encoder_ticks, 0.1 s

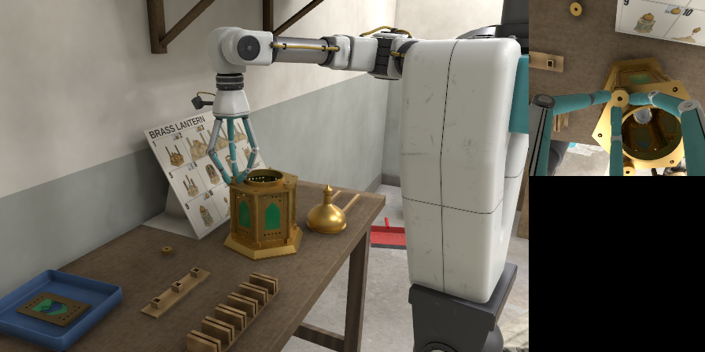R joints 92 48 -86 113 92 -94 167, 551 -186 177, -1 0 -100, -19 -98 0, 18, tips 0 -14 199, 12 16 200, -10 5 199. Torso joints 352. Base. Camera -82 499 511, 59 -74 -33, -79 -62 -1
3099,2590,1073,3335,3099,975,3944,18,0,-14,199,12,16,200,-10,5,199,352,0,0,2048

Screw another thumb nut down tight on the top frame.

3099,2590,1073,3335,3098,975,3943,23,0,-18,199,16,17,200,-13,8,199,352,0,0,2048
